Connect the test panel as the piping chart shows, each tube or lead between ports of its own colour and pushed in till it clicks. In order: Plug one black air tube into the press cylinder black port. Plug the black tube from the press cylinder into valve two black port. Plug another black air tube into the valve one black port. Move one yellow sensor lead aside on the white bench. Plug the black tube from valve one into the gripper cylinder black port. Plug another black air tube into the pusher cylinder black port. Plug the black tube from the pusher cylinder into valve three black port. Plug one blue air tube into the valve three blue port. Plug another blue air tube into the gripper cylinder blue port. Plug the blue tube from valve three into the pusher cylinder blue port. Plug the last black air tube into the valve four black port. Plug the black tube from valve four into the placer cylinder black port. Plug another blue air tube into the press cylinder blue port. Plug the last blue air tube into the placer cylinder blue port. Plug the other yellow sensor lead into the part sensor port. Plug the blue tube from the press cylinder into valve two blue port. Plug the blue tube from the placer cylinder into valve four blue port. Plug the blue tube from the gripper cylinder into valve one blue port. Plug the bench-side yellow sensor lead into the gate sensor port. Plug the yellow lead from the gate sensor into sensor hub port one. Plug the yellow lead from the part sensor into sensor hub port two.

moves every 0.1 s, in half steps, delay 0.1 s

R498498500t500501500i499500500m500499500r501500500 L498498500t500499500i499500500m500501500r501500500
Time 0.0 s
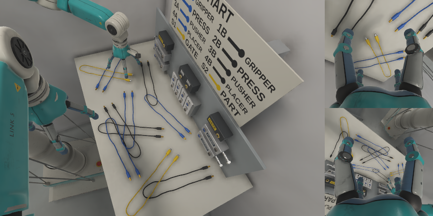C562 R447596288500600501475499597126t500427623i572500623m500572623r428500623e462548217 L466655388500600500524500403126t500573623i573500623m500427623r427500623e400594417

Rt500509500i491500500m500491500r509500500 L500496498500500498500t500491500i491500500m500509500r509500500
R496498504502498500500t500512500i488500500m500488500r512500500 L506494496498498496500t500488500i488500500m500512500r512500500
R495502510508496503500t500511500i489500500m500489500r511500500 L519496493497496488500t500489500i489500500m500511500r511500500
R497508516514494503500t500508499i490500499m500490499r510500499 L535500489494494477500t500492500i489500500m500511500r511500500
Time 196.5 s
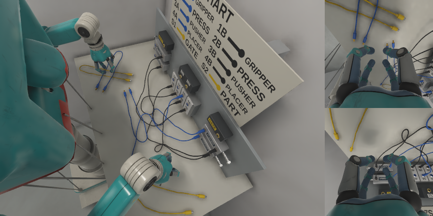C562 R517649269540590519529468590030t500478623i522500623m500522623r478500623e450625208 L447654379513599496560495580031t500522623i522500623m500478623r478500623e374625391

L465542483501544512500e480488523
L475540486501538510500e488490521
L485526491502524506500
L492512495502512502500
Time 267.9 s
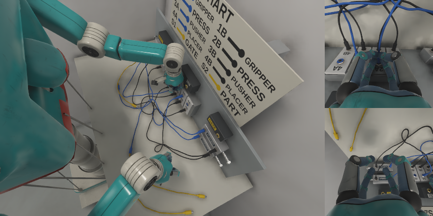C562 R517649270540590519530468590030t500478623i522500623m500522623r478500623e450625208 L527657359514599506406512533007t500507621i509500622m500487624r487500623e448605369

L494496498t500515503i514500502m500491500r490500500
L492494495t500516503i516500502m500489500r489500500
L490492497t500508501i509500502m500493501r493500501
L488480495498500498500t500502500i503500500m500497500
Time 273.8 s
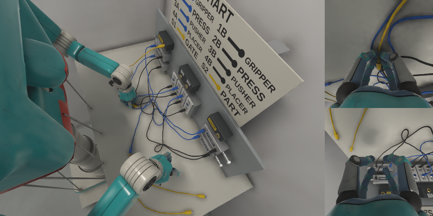C562 R517649269540590519529468590030t500478623i522500623m500522623r478500623e450625208 L474686353506600496474505596009t500508625i508500624m500486624r489500624e406625387

Lt500493496i489500497m500506497r506500497
Lt500485492i484500487m500515492r515500492
Lt500480489i476500479m500522487r522500486
Lt500479487i474500477m500520487r521500485
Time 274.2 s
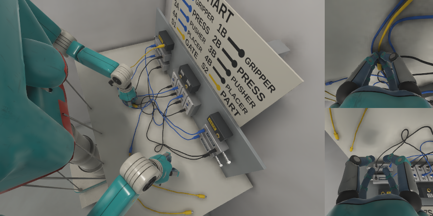C562 R517649269540590519529468590030t500478623i522500623m500522623r478500623e450625208 L474685353506600496474505596004t500508624i505500626m500491621r493500622e406625387

Li476500480r518500487
hold
hold
hold
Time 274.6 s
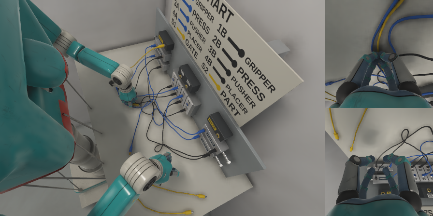C562 R517649269540590519529468590030t500478623i522500623m500522623r478500623e450625208 L474686353507600496474505596001t500507624i504500624m500493620r495500620e406625387

hold
hold
hold
hold
hold
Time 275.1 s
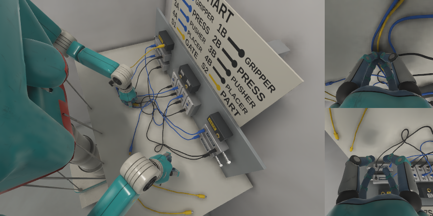C562 R517649269540590519529468590030t500478623i522500623m500522623r478500623e450625208 L474686353507600496474505596001t500507624i504500624m500493620r495500620e406625387

hold
L496500506
L491500507
L485500511
L481500513
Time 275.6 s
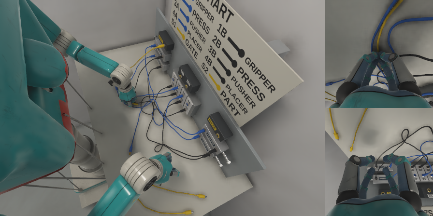C562 R517649269540590519529468590030t500478623i522500623m500522623r478500623e450625208 L473686353507600496474505596001t500507624i504500624m500493620r495500620e406625387

L479500512
L481500513
L483500511
L487500509
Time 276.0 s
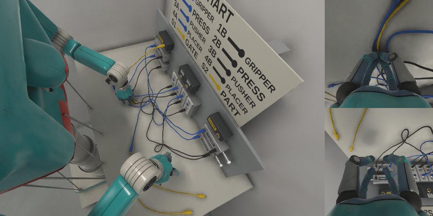C562 R517649269540590519529468590030t500478623i522500623m500522623r478500623e450625208 L470686356507600496474505596001t500507624i504500624m500493620r495500620e402625390

hold
L496500504
hold
hold
